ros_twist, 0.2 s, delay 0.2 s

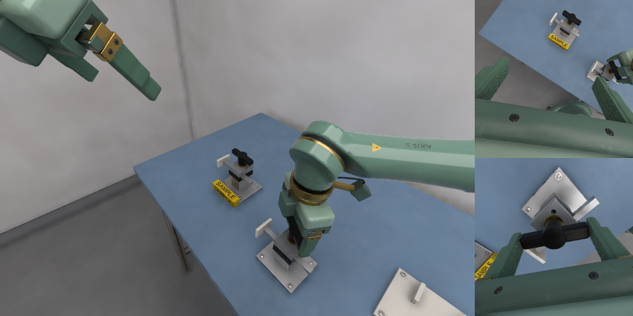R 424 -77 976, 1 1 -100, -96 -28 -1, 83. L 417 206 1280, 55 -18 -81, -35 -94 -4, 110. Base. Camera 155 11 1375, 77 10 -63, 13 -99 0

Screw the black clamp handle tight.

right_twist: {linear: {x: 0.000, y: 0.000, z: -0.006}, angular: {x: 0.01, y: -0.13, z: 0.07}}
right_gripper: {position: 0.073}
left_twist: {linear: {x: 0.000, y: 0.000, z: 0.000}, angular: {x: 0.00, y: 0.00, z: 0.00}}
left_gripper: {position: 0.110}
cmd_vel: {linear: {x: 0.000, y: 0.000}, angular: {z: 0.00}}
